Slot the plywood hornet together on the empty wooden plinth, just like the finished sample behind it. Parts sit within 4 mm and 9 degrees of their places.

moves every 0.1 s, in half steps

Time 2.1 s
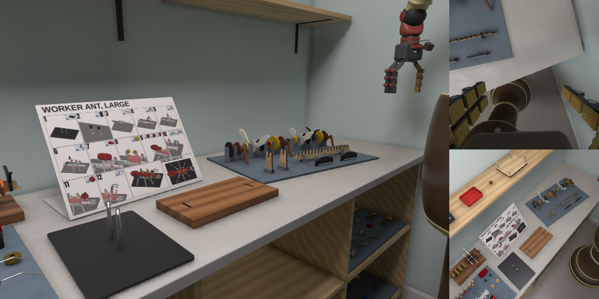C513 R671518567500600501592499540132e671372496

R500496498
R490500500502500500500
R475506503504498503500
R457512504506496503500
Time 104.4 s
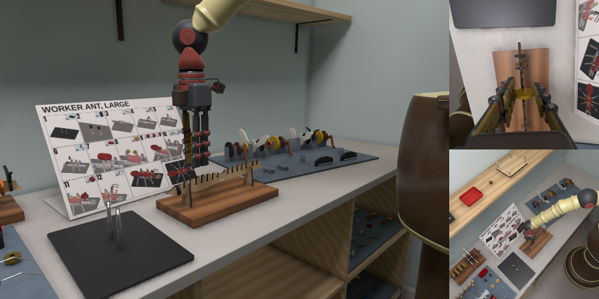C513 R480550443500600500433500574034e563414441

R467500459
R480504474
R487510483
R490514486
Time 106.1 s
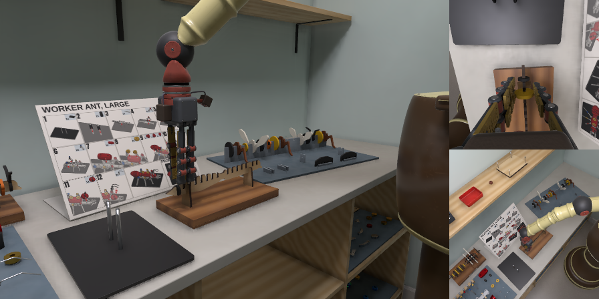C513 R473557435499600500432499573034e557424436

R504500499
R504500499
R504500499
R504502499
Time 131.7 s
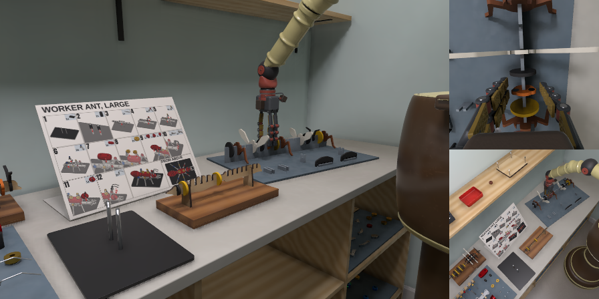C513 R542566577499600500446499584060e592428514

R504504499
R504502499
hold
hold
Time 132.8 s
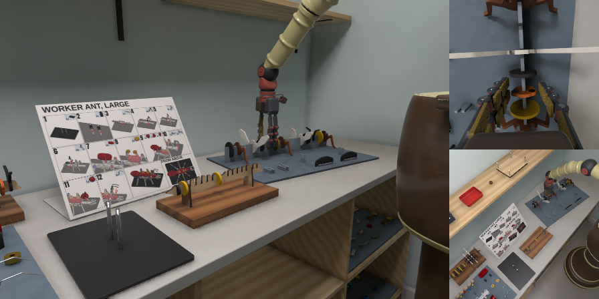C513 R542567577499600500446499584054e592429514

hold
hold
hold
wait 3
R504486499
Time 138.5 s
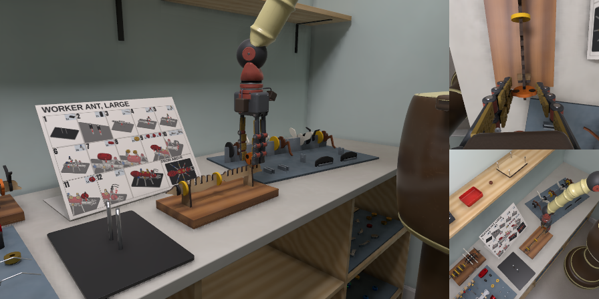C513 R518557477499600500432499574046e578403459

R504502499
R504504499
R502504498
R502506498
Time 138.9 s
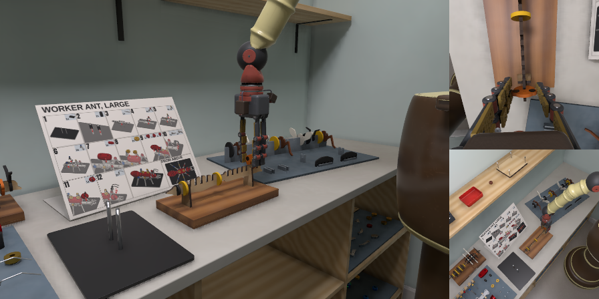C513 R518559476499600500432499574046e578404459

R502506498
R502506498
R502504500
R502504500
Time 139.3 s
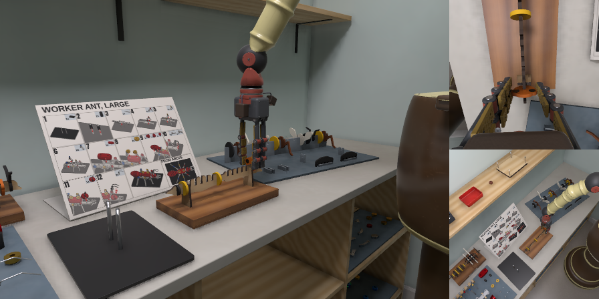C513 R518561477499600500432499574046e577405459

R502502498
R500502498
R502504498
R502506498
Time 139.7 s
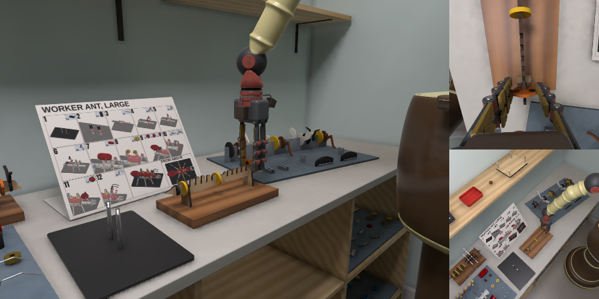C513 R518562476499600500432499574046e576406460

R502504498
R502502498
R504502501
R504504501
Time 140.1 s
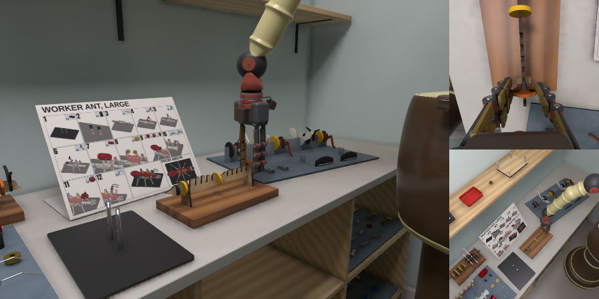C513 R518564477499600500432499574046e576407460

R502506500
hold
hold
hold
hold
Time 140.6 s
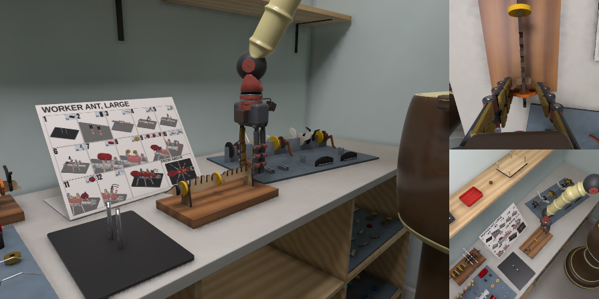C513 R518564477499600500432499574046e575408460

hold
hold
hold
hold
R502498498500500500514
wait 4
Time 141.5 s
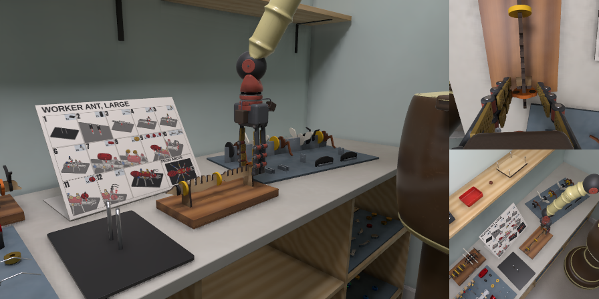C513 R518565477499600500432499574052e575408460

hold
hold
hold
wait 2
R504484499
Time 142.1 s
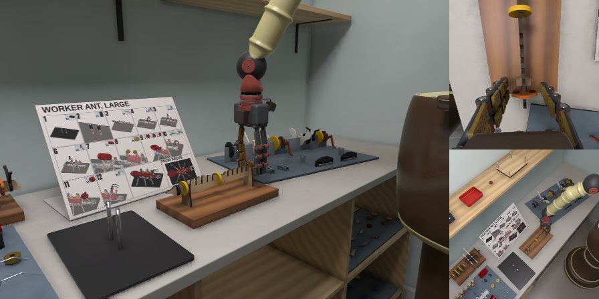C513 R518565477499600500432499574060e575408460

R504470499
R504454499
R504446499
R500436500
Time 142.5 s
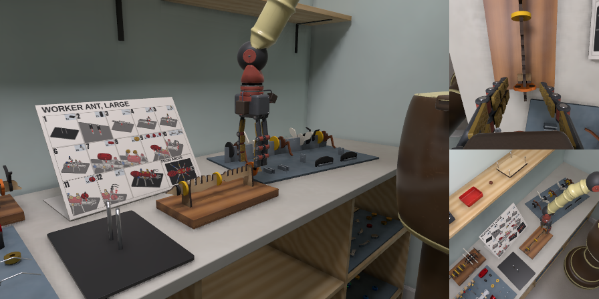C513 R518557477499600500432499574060e579403459

R500432500
R500430502
R503430507
R506436523
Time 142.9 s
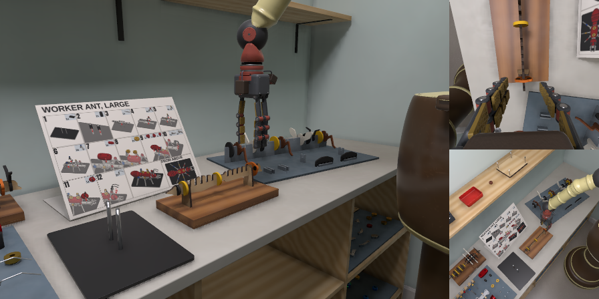C513 R518543477499600500432499574060e584394458

R512450543500502500500
R518472568498504500500
R520488587500506500500
R523500596500506498500
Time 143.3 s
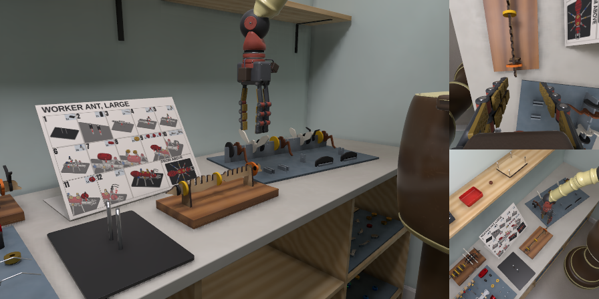C513 R521537490498600500434499575060e589392464

R525506596500506498500
R523508594502506500500
R523508594502506500500
R523506596502504500500
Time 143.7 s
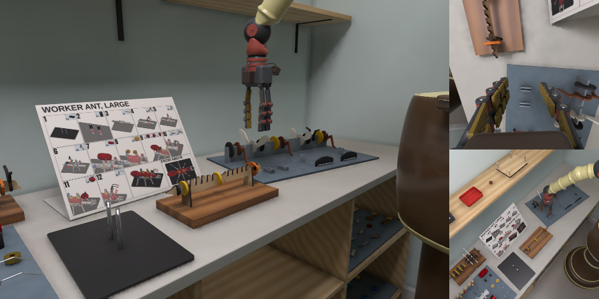C513 R525539510499600499437500578060e589395474

R523508596502504500500
R523508596502506500500
R524508598502506500500
R522508600502506500500
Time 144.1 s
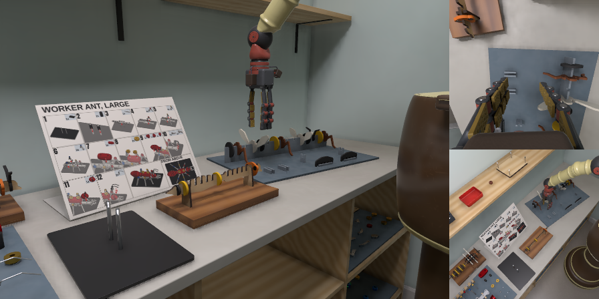C513 R529541531499600499440500580060e590399485

R520508601502506500500
R518508597502506500500
R520504597502506500500
R522502598502506500500
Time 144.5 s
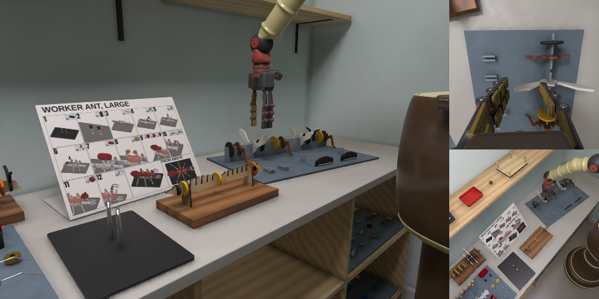C513 R532543549499600499443500582060e591406497

R523502596502506500500
R518508577
R512512553502502500500
R507514530
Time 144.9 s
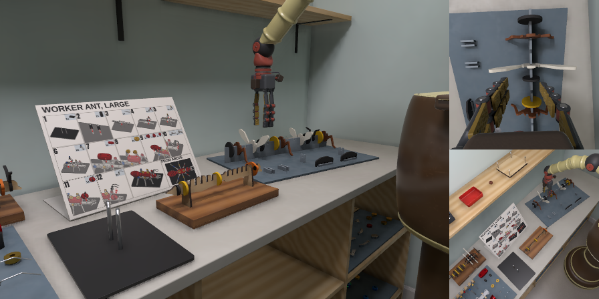C513 R536546569499600499446500584060e592413506

R505516517
R504518511
R504522509
R504522509
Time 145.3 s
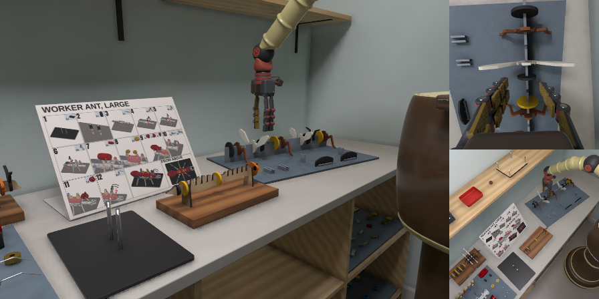C513 R537551572499600500446500584060e592417508

R503524507
R504522503
R504520501
R504514501
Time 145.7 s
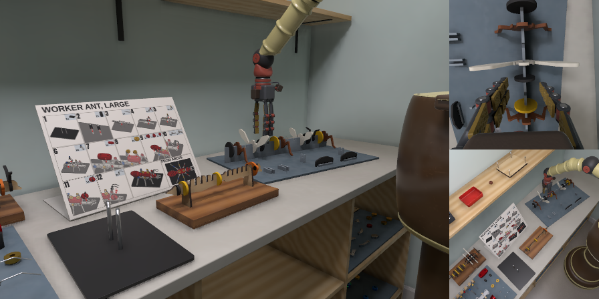C513 R537556573499600500446500584060e591421510

R504512499
R502506500
R502502500
hold
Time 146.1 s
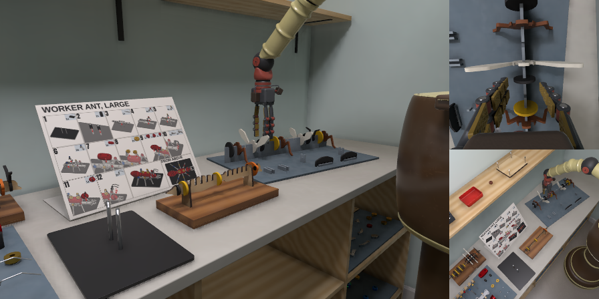C513 R537558573499600500446500584060e591423511

hold
hold
R502498498
R500502498
R500506498
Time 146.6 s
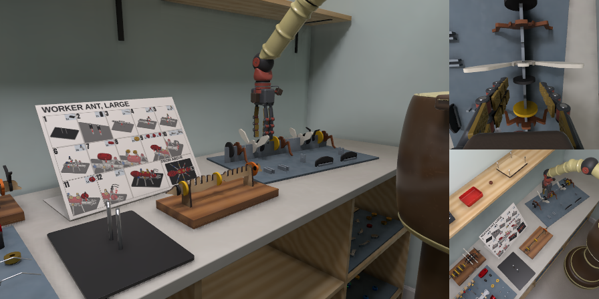C513 R536559573499600500446500584060e590423511

R500506498
R502508498
R502508498
R504508499
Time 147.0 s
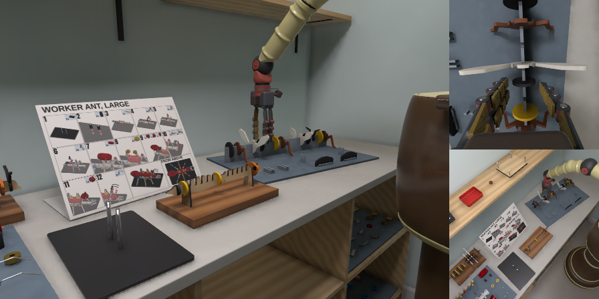C513 R536562573499600500446500584060e590425511

R504506499
R504508499
R502508498
R502508498
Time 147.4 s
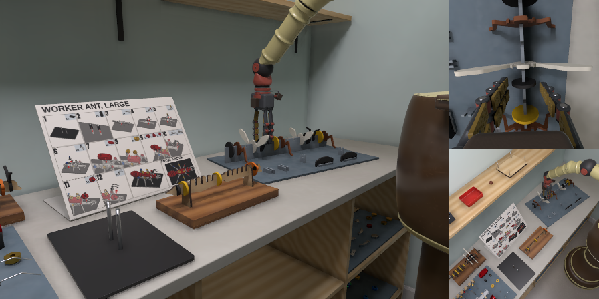C513 R536564573499600500446500584060e589427512

R502508498
R504508499
R504508501
R504508501
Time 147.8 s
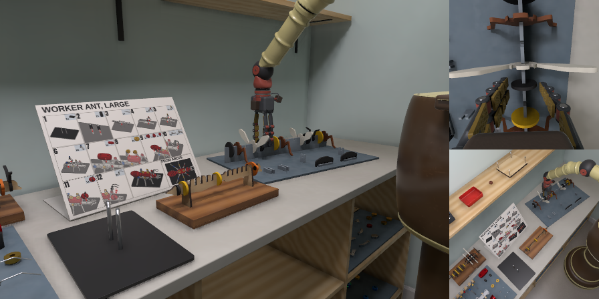C513 R537567573499600500446500584060e589428512

R502506500
R500504498
R500502498
R503502496500502500500
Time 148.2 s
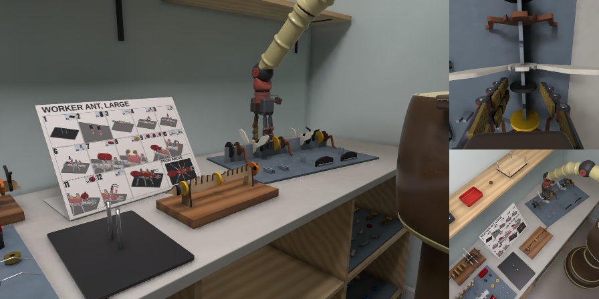C513 R536568573499600500446500584060e589430513

hold
hold
R502496498500500502483
hold
hold
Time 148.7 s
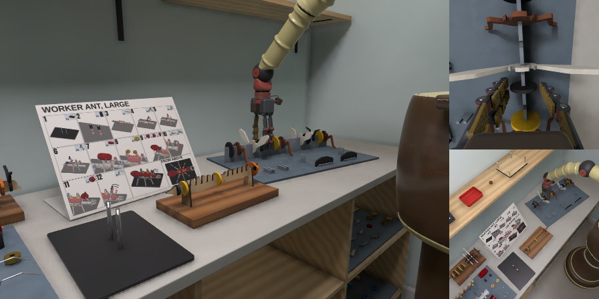C513 R536568573499600500447500585060e589430513

hold
hold
hold
hold
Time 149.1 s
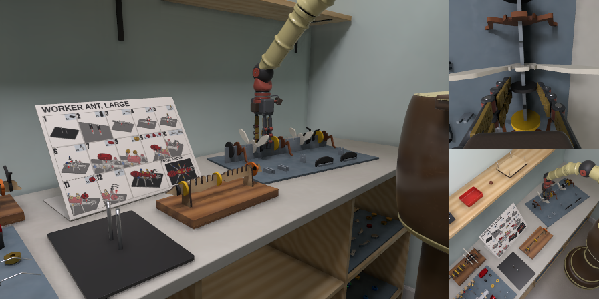C513 R536568573499600499447500585049e589430513

hold
R502496498502500500494
hold
hold
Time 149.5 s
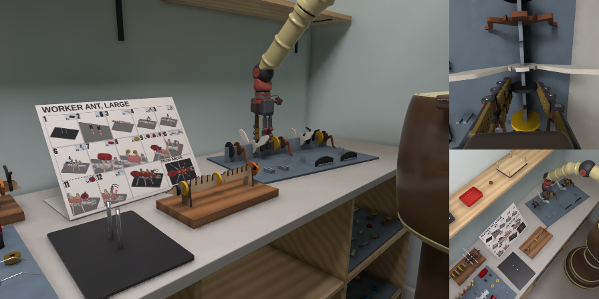C513 R536568573499600500447499585048e589430512

hold
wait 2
R502488500
R502476500
R500462500500500500500
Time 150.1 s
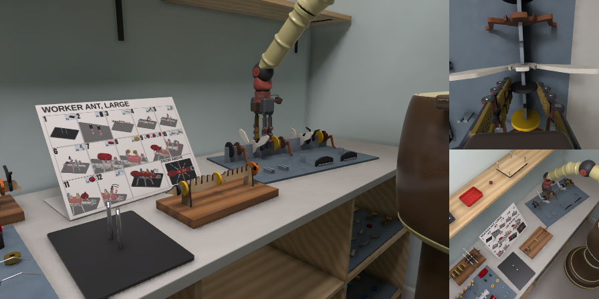C513 R536567573499600500447499585048e589429512

R500454500
R500448500
R502446500
R505446497
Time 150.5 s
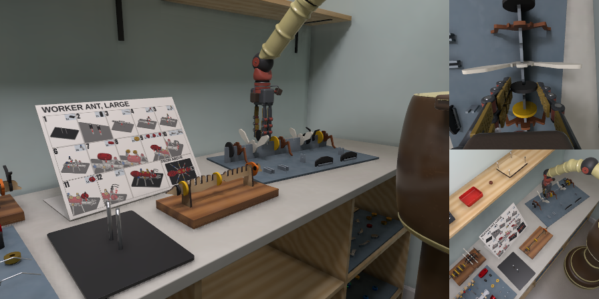C513 R536557574499600500447499585048e591422510

R507446495
R509446494
R515450485
R533460463
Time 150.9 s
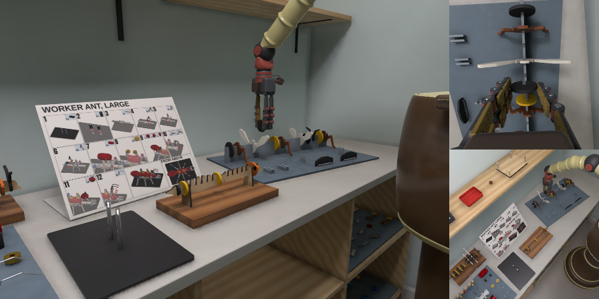C513 R537547572499600500447499585048e593414508

R552470441
R565482425
R566490417
R558496409
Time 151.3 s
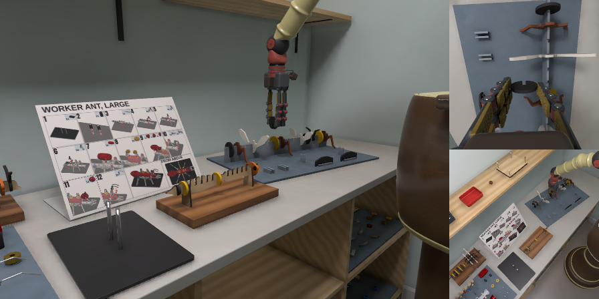C513 R549544558498600501447498585048e600402499

R541498402498498498500
R513498399
R489498398498496500500
R465498404498496500500
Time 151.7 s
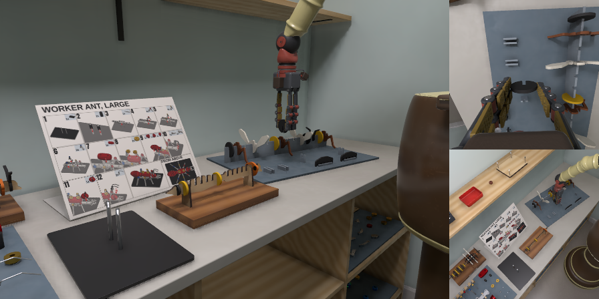C513 R552544538499600501446499584048e602395489

R449498411498496500500
R442496418498496500500
R441496422498496502500
R441498422498496502500
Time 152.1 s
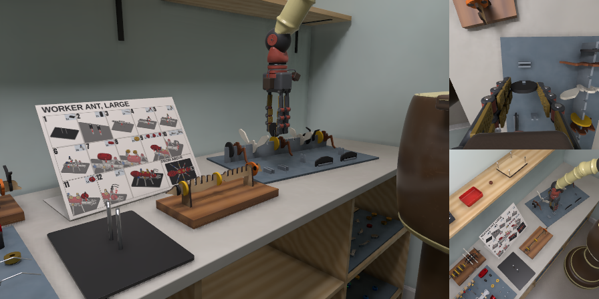C513 R541544520499600501443499582048e595394480

R439498422500496502500
R440498420500496502500
R440496418500494502500
R438496417
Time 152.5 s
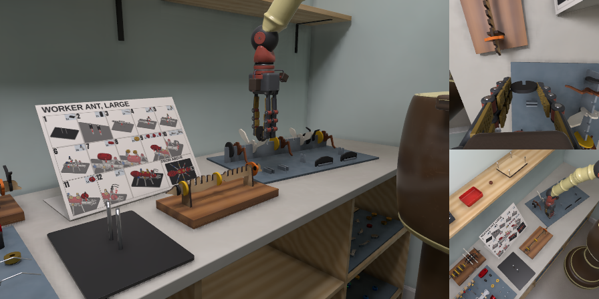C513 R528544504499600501441499581048e589395471

R436496417498496502500
R438498417498496502500
R441498416498496502500
R438498417500496502500
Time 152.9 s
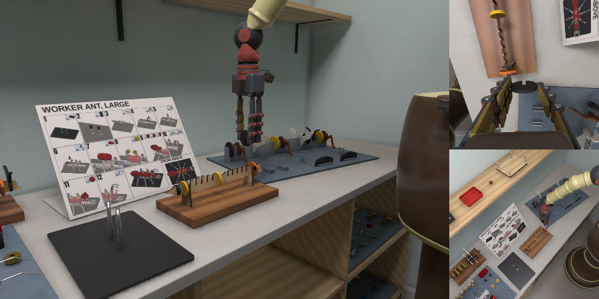C513 R515544486499600500439499579048e582397463

R435498421500496502500
R439502422498496500500
R442502420498496500500
R442502418500494502500
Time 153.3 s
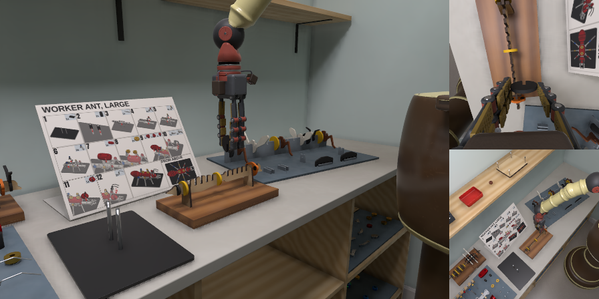C513 R501545470500600500436500577048e574402454

R440498418
R440498418500496502500
R440494420498496502500
R446500429498496502500
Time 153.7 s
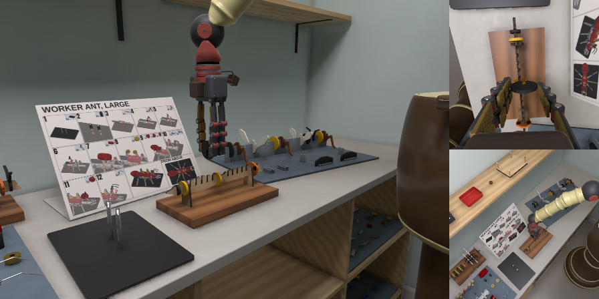C513 R488546453500600500434499575048e567407445

R452504442500496502500
R469510460
R483512472
R493514482
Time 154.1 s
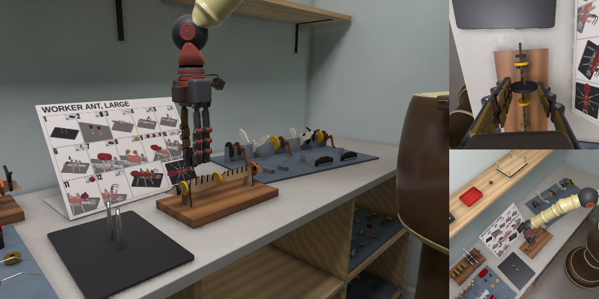C513 R480548444499600501433499574048e563412441

R495516485
R496518487
R496518491
R497512493
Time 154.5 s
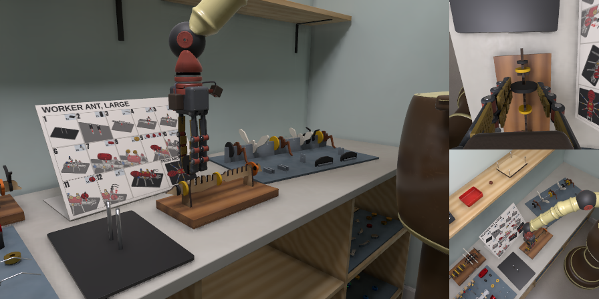C513 R479552441499600500433499574048e561416439

R503508496
R503504496
hold
R502498498
